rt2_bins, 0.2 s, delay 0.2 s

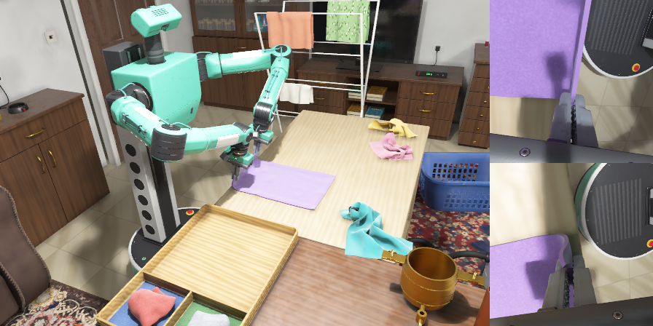R 440 -87 828, -20 0 -98, -98 -1 20, 6. L 434 118 834, -22 1 -98, -98 0 22, 3. Base. Camera 1141 -1219 1668, -43 75 -51, 88 46 -7

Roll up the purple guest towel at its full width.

0 135 129 125 129 155 128 242 135 128 124 128 153 128 250 128 128 128
